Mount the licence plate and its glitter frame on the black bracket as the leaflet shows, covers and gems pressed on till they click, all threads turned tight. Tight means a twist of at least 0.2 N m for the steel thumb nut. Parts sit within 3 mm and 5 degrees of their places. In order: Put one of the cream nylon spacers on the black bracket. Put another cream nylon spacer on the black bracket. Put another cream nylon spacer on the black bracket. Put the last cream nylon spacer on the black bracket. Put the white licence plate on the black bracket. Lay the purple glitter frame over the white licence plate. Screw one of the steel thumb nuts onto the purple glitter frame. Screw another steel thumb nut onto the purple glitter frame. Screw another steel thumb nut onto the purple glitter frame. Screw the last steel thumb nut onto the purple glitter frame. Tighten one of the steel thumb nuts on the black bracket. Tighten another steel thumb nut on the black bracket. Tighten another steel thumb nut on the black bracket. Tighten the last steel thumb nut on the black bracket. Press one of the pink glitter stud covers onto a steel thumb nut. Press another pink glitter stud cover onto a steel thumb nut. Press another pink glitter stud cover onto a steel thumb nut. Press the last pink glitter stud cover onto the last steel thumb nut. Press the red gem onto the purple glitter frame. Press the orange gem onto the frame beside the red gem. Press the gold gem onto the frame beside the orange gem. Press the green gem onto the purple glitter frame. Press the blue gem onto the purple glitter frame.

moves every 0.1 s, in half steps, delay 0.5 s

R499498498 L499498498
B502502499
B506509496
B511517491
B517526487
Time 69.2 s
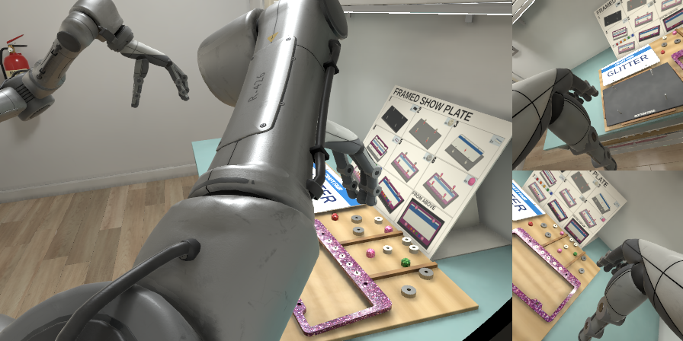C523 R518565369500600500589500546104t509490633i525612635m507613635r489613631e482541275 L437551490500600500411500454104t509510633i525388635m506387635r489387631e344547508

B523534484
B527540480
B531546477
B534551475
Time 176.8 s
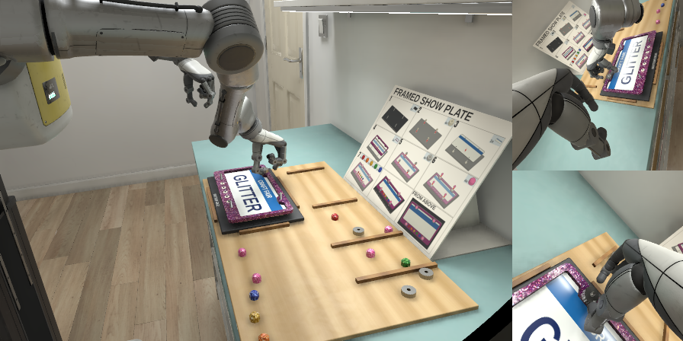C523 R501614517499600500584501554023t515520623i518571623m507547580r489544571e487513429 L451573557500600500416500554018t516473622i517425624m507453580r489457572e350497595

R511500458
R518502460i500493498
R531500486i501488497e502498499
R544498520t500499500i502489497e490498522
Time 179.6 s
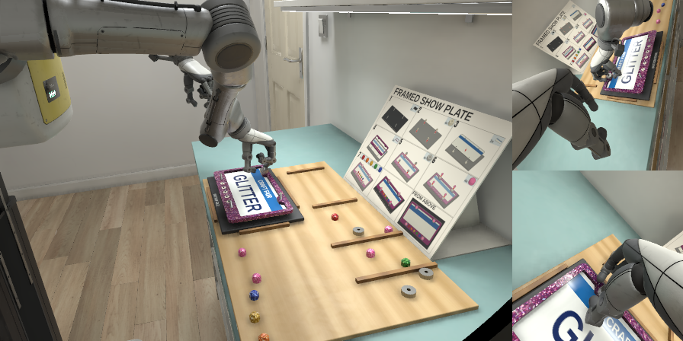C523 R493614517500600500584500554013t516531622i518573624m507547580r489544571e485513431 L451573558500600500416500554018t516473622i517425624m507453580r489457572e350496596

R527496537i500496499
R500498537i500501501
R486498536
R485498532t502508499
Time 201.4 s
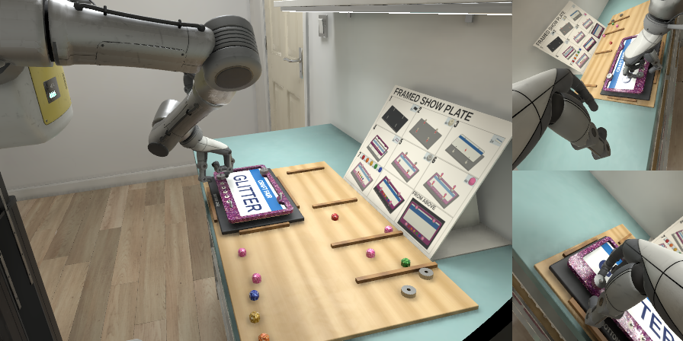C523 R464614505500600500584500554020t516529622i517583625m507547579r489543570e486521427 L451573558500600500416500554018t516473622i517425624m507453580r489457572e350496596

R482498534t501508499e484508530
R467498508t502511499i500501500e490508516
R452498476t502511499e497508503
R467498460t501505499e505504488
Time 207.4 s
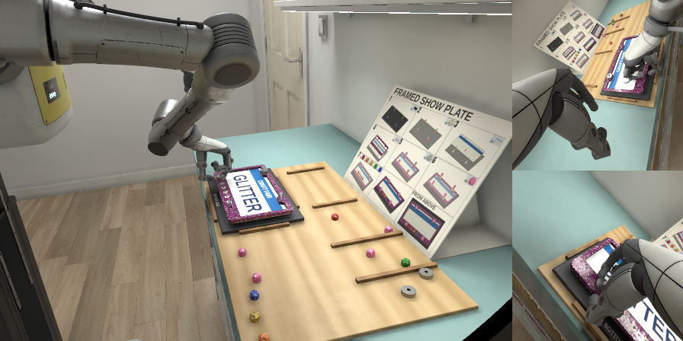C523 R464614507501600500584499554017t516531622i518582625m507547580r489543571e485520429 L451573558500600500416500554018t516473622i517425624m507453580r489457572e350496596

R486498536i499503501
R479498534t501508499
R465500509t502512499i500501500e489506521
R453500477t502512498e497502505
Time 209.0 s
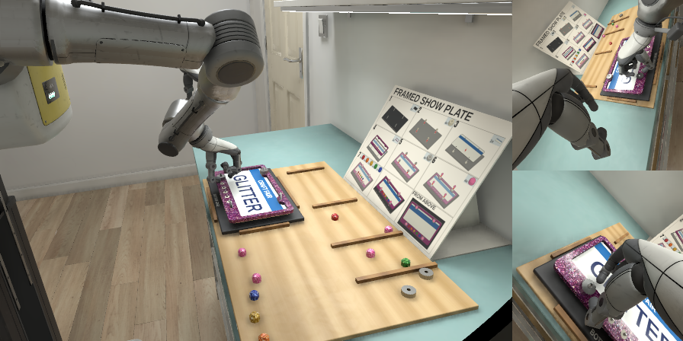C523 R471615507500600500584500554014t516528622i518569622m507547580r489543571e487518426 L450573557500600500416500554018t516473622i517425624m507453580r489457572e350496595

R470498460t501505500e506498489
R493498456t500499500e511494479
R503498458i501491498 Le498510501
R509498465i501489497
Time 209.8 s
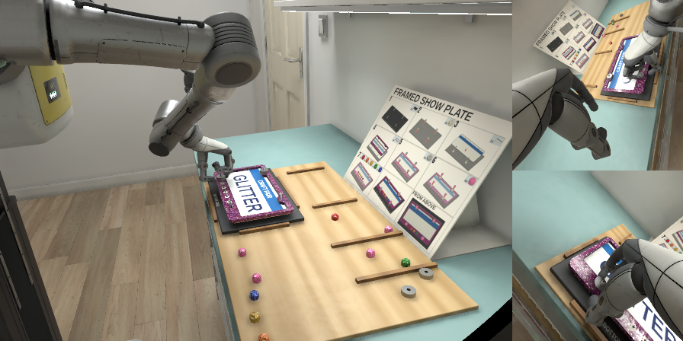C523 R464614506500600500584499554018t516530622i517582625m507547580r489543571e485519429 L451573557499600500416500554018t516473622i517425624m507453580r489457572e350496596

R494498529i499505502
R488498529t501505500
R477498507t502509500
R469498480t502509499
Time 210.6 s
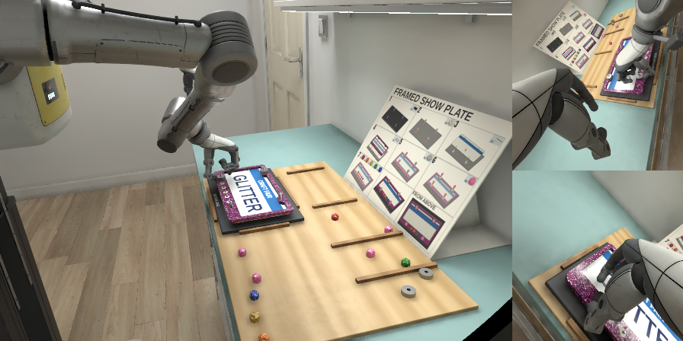C523 R467614513500600500584500554020t515523623i518573623m507547580r489543571e484519431 L450573557500600500416500554018t516473622i517425624m507453580r489457572e350497595

R520500490i501492499
R532500515i501492498
R522498528e493496517
R504498531i500501500e488496526
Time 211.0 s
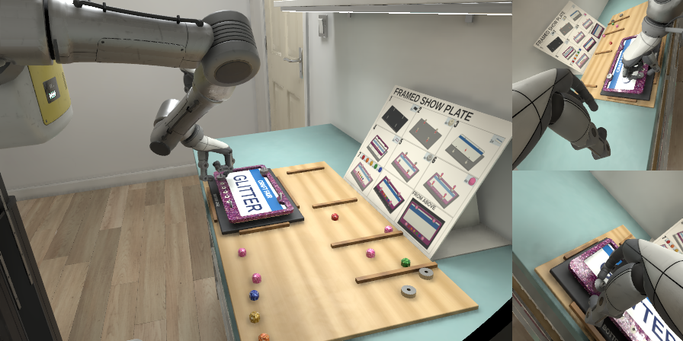C523 R464614507500600500584500554017t516530622i517579625m507547580r489543571e485519430 L451573558500600500416500554018t516473622i517425624m507453580r489457572e350497596

R492498531
R488498529
R475498508t502509499
R467500481t502509499
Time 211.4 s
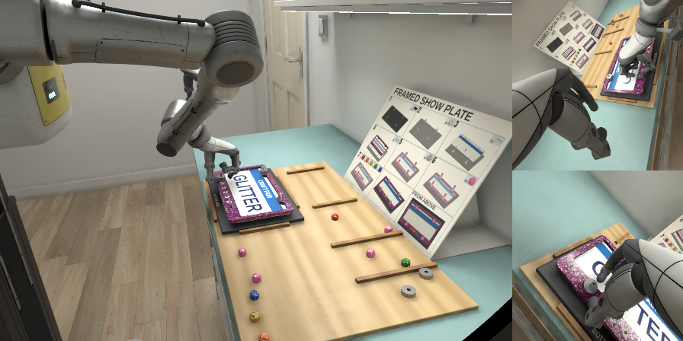C523 R470615507500600500584500554015t516529622i518572623m507547580r489543571e487519427 L451573557500600500416500554018t516473622i517425624m507453580r489457572e350497595

R475500466
R492498464t500500501e508498485
R505498463t500498500e510492484
R509500465i499495499
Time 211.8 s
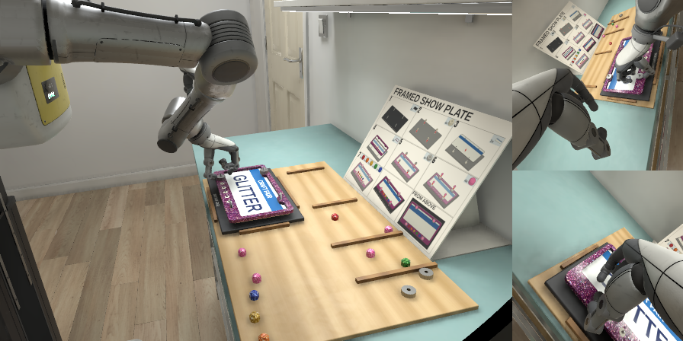C523 R468614513500600500584500554021t515523623i518573623m507547580r489543571e484518431 L450573557500600500416500554018t516473622i517425624m507453580r489457572e350497595

R521500487i499492499
R532500515i500491498
R522498528i500496499
R504498531i500500499e488498526
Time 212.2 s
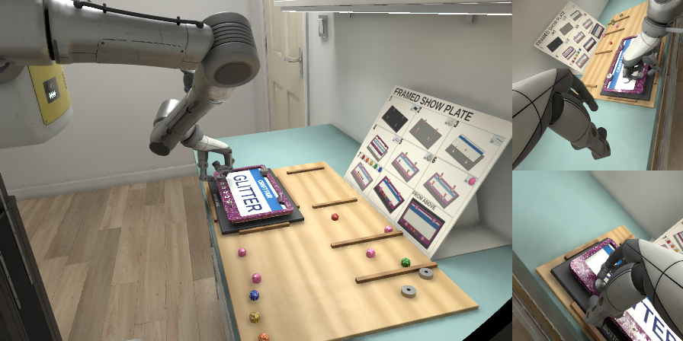C523 R464614507500600500584499554017t516530622i518579625m507547580r489543571e485519430 L451573558500600500416500554018t516473622i517425624m507453580r489457572e350497596

R492498531i500502500e487500527
R490498528t501505500e487504525
R489498502t502509500e495506507
R489498472t502510499e507500486
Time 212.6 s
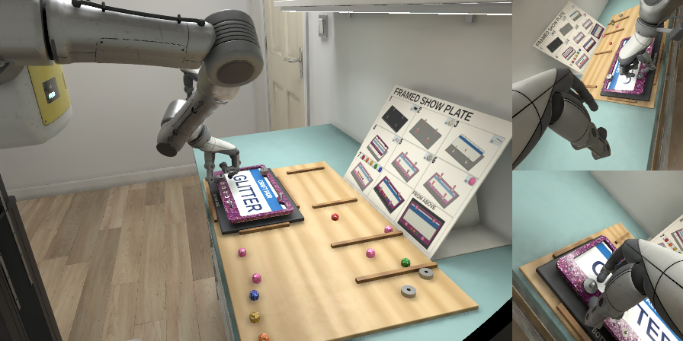C523 R470615507500600500584500554015t516528622i518572623m507547580r489543571e487518427 L451573557500600500416500554018t516473622i517425624m507453580r489457572e350497596

R493500471t502508499
R497498484t501505499
R498498494t500500499
Rt500499500
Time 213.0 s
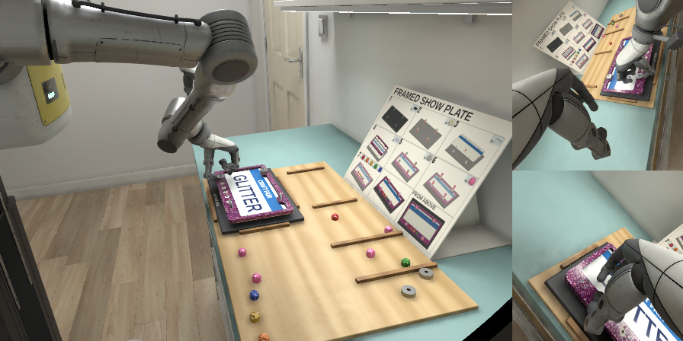C523 R468614512500600500584500554021t515523623i518573623m507547580r489543571e484518431 L450573557500600500416500554018t516473622i517425624m507453580r489457572e350497595

R499494498t500497500i500501500
R503468492t499496500i499502500
R513446478t499496500
R534450451e527450452
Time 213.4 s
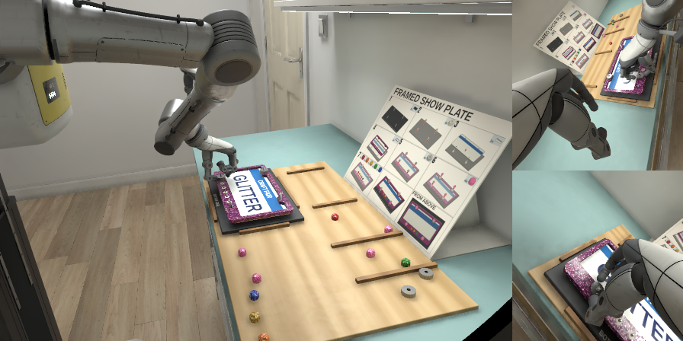C523 R467615508500600500584500554013t517531622i518573623m507547580r489543571e485518429 L451573557500600500416500554018t516473622i517425624m507453580r489457572e350497596

R554468426e532458430
R564486412e531472411
R567498409e526482408
R565504411e520484408
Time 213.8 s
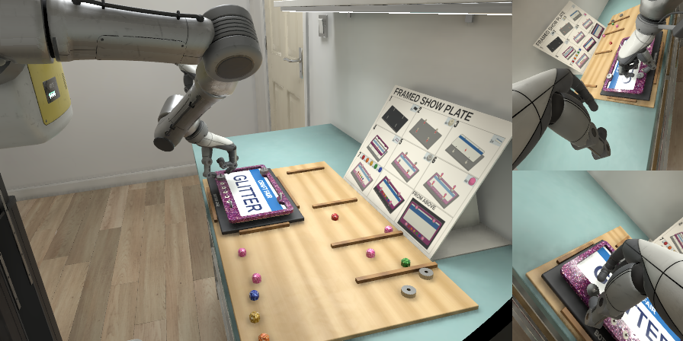C523 R468610508500600500584500554017t516528622i517575623m507547580r489543571e486516428 L451573558500600500416500554018t516473622i517425624m507453580r489457572e350497596

R565506411e515486407
R567504409e510486409
R567504409e503484407
R567504409e499488408
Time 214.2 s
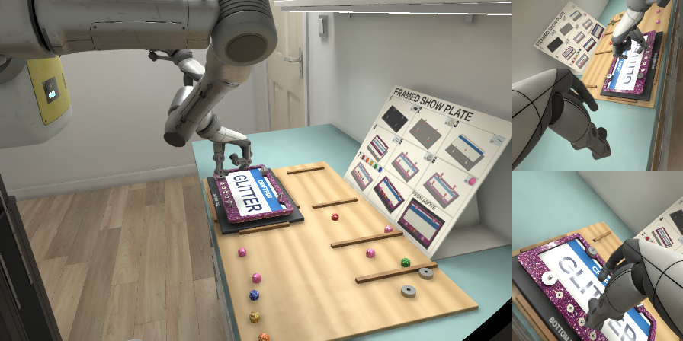C523 R479605492500600500584500554019t516526622i517575623m507547580r489543571e493508413 L451573557500600500416500554018t516473622i517425624m507453580r489457572e350497596

R567504409e494488412
R564506409e490490416
R565502411e485490420
R567502409e484488424
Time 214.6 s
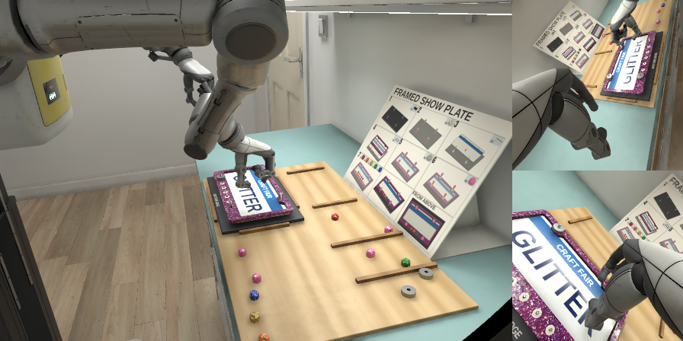C523 R494606473500600500584500554019t516526622i517575623m507547580r489543571e496504393 L451573557500600500416500554018t516473622i517425624m507453580r489457572e349497595

R567504409e482490428
R565504411e480494435
R565504411e479498436
R565504411502500499500e479498446
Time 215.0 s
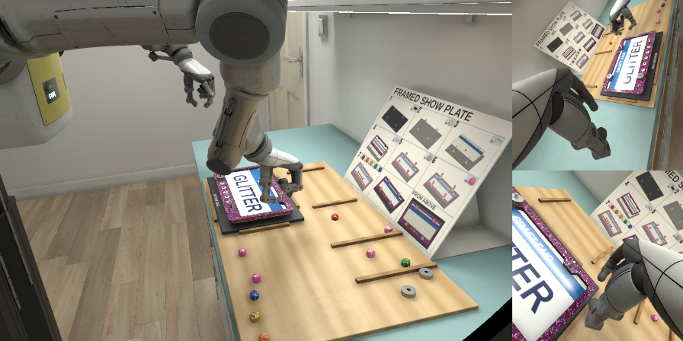C523 R509607454500600500584500554019t516526622i517575623m507547580r489543571e495502373 L451573557500600500416500554018t516473622i517425624m507453580r489457572e350497595

R567502409e479502452
R567504409
R567504409
R565502411
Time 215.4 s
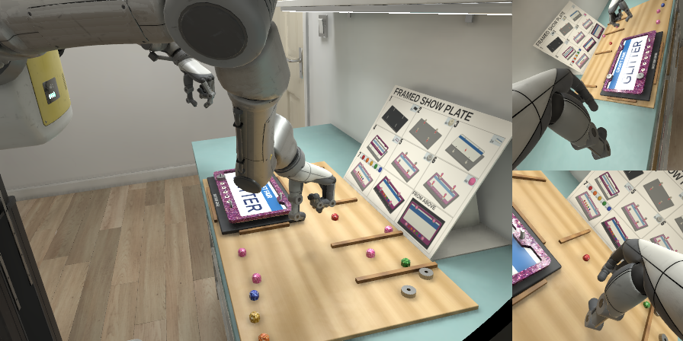C523 R524608435500600500584500554019t516526622i517575623m507547580r489543571e491499357 L451573557500600500416500554018t516473622i517425624m507453580r489457572e349497595

R565502411
R565504411
R562510416
R548524437
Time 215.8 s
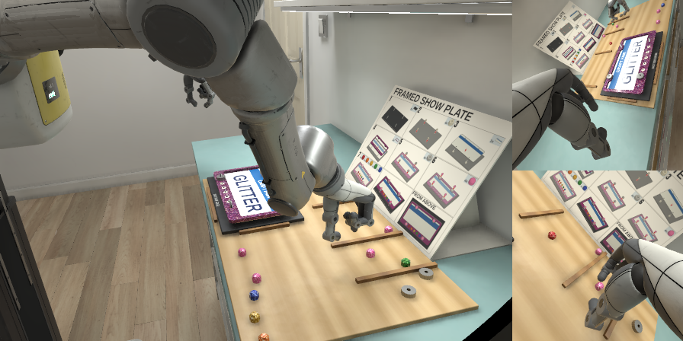C523 R539609416500600500584500554019t516526622i517575623m507547580r489543571e487500345 L451573557500600500416500554018t516473622i517425624m507453580r489457572e350497596

R530536458
R513526481
R502508493
hold
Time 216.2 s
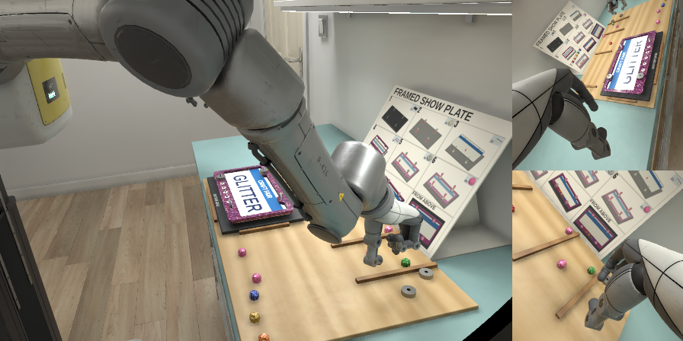C523 R553611397500600501584500554019t516526622i517575623m507547580r489543571e483503338 L451573557500600500416500554018t516473622i517425624m507453580r489457572e350497596

hold
hold
hold
R499510498
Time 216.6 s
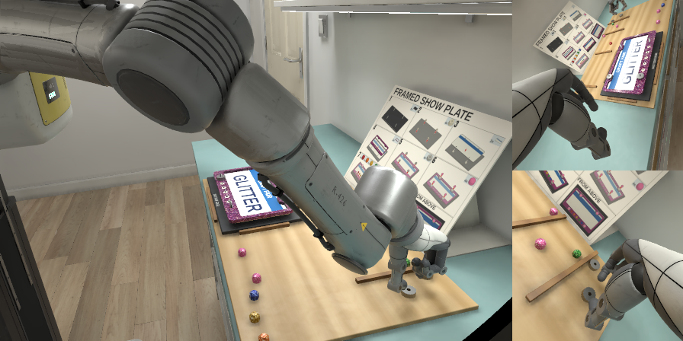C523 R559617389500600501584500554019t516526622i517575623m507547580r489543571e482510338 L451573557500600500416500554018t516473622i517425624m507453580r489457572e350497596

R497522500
R497526500
R497524500
R497516500
R497508500
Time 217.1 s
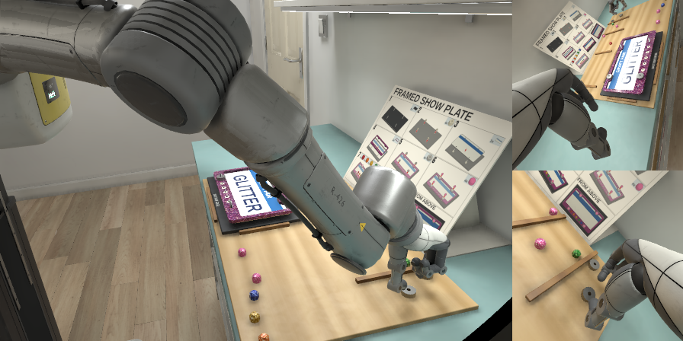C523 R559616389500600501584499554019t516526622i517575623m507547580r489543571e482511337 L451573557500600500416500554018t516473622i517425624m507453580r489457572e350497596

hold
Ri500501501
Rt500501501i500499501
Rt501505501i501496501
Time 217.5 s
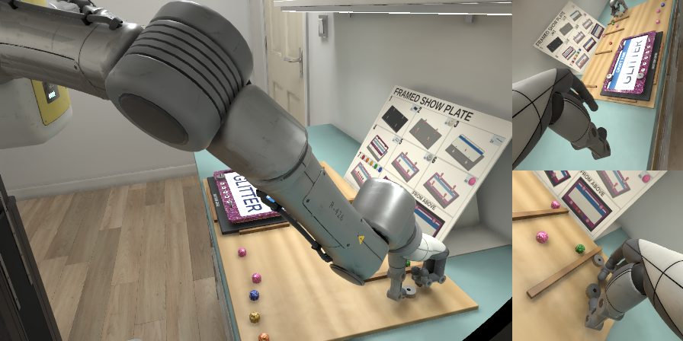C523 R559622389500600500584499554019t516526622i517575623m507547580r489543571e482516338 L451573557500600500416500554018t516473622i517425624m507453580r489457572e350497596

Rt501505500
Rt501506500i501495500
Rt501506500i500494500
Rt501505500
Rt500501500i500499500
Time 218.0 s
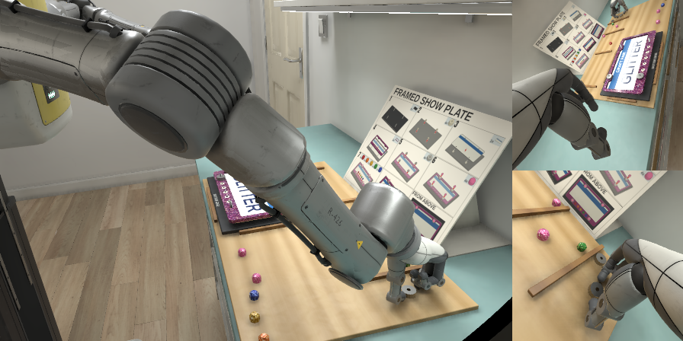C523 R559623389501600501584499554018t516526622i517574623m507547580r489543571e481517338 L451573557500600500416500554018t516473622i517425624m507453580r489457572e350497596

Rt500503498i501496498m500500499r500500499
Rt500506498i501493497m500500497r500500497
Rt500507498i501492497m500500496
Rt500506499r500500497
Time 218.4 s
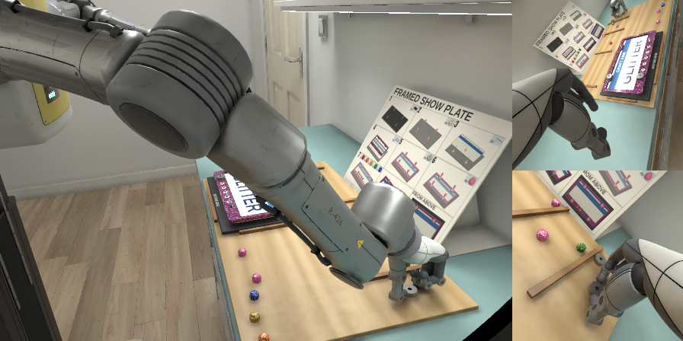C523 R560622389501600501584499554011t517532623i518571624m507547580r489543571e481517338 L451573557500600500416500554018t516473622i517425624m507453580r489457572e350497596

Rt500506498m500500497r500500497
Rt500506498m500500497r500500497
Rt500506498m500500497r500500497
Rt500506498m500500497r500501497
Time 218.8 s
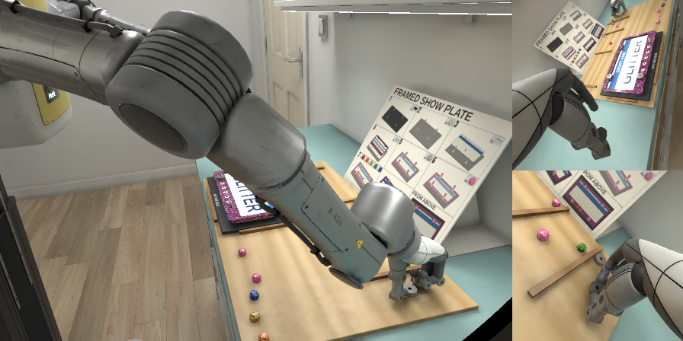C523 R559623389501600501584499554009t517534622i518571623m507547579r489543570e481517338 L451573557500600500416500554018t516473622i517425624m507453580r489457572e350497596

Rt500506499m500500497r500501497
R497496497t500505499m500500497r500501497
R496484498t500506498m500500497
R494462505t500506498m500501498r500501498
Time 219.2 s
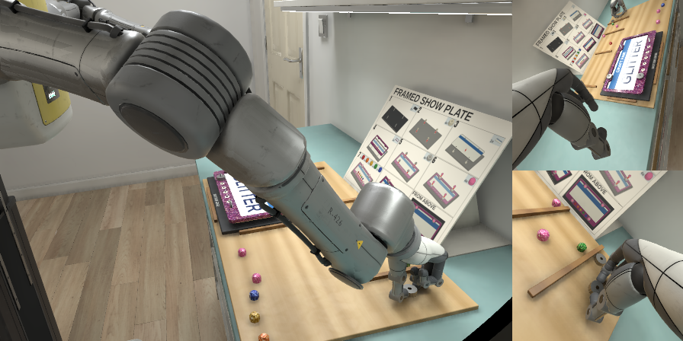C523 R559623389501600501584499554008t517535622i518571623m507547574r489544566e481517338 L451573557500600500416500554018t516473622i517425624m507453580r489457572e350497596

R487442519
R470446545
R454458569t500506498m500501499r500501500
R446474584t500506498e521460533
